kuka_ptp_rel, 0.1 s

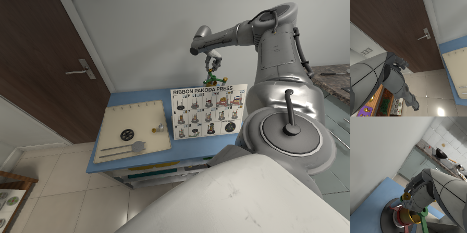R joints 87 79 -109 79 81 -87 133, 605 -687 226, 4 0 -100, -44 -90 -2, 20, tips 15 31 134, 26 67 135, 6 68 135, -12 46 60. L joints 62 69 -19 124 75 -106 57, 583 313 465, 0 0 -100, -100 0 0, 104, tips 9 10 133, 25 -112 135, 7 -113 135, -11 -113 131. Torso joints 748. Base. Head -35 50. Camera 118 -45 642, 52 -37 -77, -57 -82 0

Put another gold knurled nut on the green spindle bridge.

R: PTP_REL {A1 -0.52, A2 -1.58, A3 0.59, A4 -3.20, A5 1.92, A6 -2.19, A7 2.54}
R: GRIP(20.5)
R: SET_thumb({thumb_x -0.1, thumb_y -1.5, thumb_z -0.3})
R: SET_index({index_x 0.0, index_y 1.0, index_z 0.1})
R: SET_middle({middle_x 0.0, middle_y 1.1, middle_z 0.2})
L: PTP_REL {A1 -0.04, A2 0.07, A3 0.09, A4 0.12, A5 0.07, A6 -0.01, A7 0.06}
